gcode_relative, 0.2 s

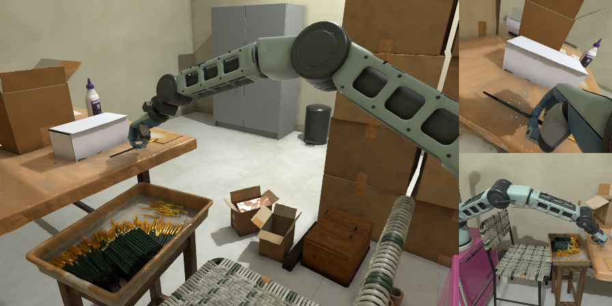R 1180 -64 742, -1 34 -94, 100 2 0, 0, tips 15 30 90, 16 44 91, 6 37 56, -8 34 51, -18 33 46. Camera 465 446 1069, 54 -75 -38, -81 -59 0

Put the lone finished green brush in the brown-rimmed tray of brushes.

G91 G1 X-2.4 Y2.5 Z13.8
M100 (ring) 0.0 0.9 -0.9
M100 (little) -0.2 1.1 -0.7
